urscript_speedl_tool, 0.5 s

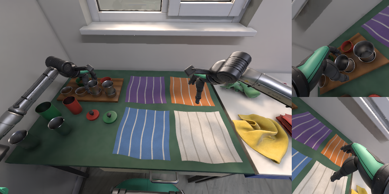R 216 367 357, 0 100 0, 4 0 100, 96, tips 15 -12 123, 21 106 124, 4 106 125, -13 107 122, -28 104 102. L -310 435 477, 0 100 0, -4 0 -100, 82, tips 15 2 124, 24 -95 125, 6 -95 125, -10 -40 66, -22 -39 59. Base. Camera 1309, 0 75 66, 100 0 0

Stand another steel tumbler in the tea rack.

speedl(in_tool([0.000, 0.000, 0.000, 0.00, 0.00, 0.00]), a=5) # right
rq_move(0) # right
set_thumb([0.000, 0.000, 0.000]) # right
set_index([0.000, 0.000, 0.000]) # right
set_middle([0.000, 0.000, 0.000]) # right
set_ring([0.000, 0.000, 0.000]) # right
set_little([0.000, 0.000, 0.000]) # right
speedl(in_tool([-0.031, 0.089, -0.067, 0.00, 0.00, 0.00]), a=5) # left
rq_move(37) # left
set_thumb([0.000, 0.000, 0.000]) # left
set_index([0.000, 0.000, 0.000]) # left
set_middle([0.000, 0.000, 0.000]) # left
set_ring([0.000, 0.000, 0.000]) # left
set_little([0.000, 0.000, 0.000]) # left
set_base([0.000, 0.000, 0.000])
